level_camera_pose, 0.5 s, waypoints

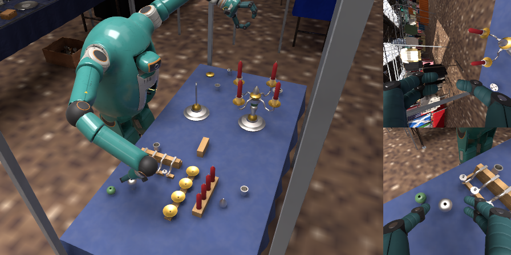R -253 1016 873, -38 77 52, 80 0 60, 64, tips 0 -41 146, 12 40 147, -12 40 147. L 268 609 1420, 83 43 -37, -39 90 17, 30, tips 0 24 129, 12 -23 131, -12 -23 131. Base. Camera 1883, -1 66 75, 100 2 0
R437754468462577552580500560064t500500500i500500500m500500500 L567652605583543463461590517030t500500500i500500500m500500500 B500500500

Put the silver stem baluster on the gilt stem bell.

R436757468461577551580500560064i500500499m500500499 L566652606583542463461591517030
